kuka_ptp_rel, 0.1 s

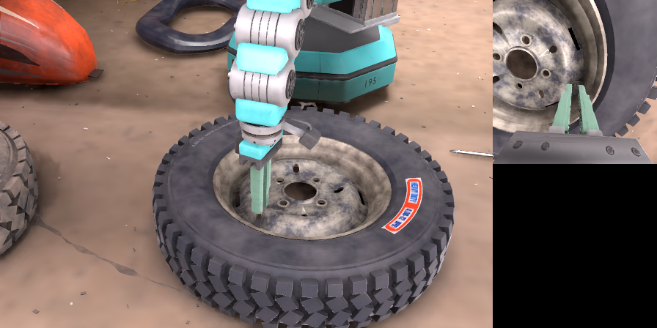R joints -68 33 17 1 5 26 99, 581 503 121, 0 0 -100, 91 42 0, 11. Torso joints 105. Camera 1047 1081 714, -50 -66 -57, -80 60 1

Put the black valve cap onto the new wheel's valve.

PTP_REL {A1 0.91, A2 0.61, A3 -0.71, A4 -0.14, A5 0.80, A6 -0.36, A7 7.20}
GRIP(8.7)
SET_torso({t1 16.6})
